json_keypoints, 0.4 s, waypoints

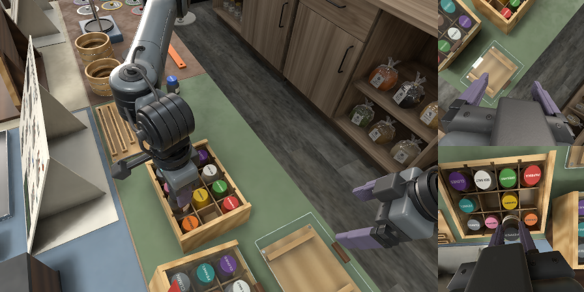R 456 -101 911, 0 0 -100, 61 79 0, 33. L 430 228 969, -11 -41 -91, -97 25 0, 94. Base. Camera 711 61 1415, -61 -19 -77, -31 95 1
{"right": {"points": [456.2, -101.0, 1031.0, 440.0, -122.1, 911.0, 472.2, -80.0, 911.0]}, "left": {"points": [442.8, 277.3, 1077.3, 374.9, 242.7, 968.6, 485.2, 214.0, 968.5]}, "base": [0.0, 0.0, 0.000]}

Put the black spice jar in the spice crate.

{"right": {"points": [455.7, -100.8, 1021.8, 440.7, -120.6, 901.8, 470.7, -81.2, 901.8]}, "base": [0.0, -0.1, 0.000]}
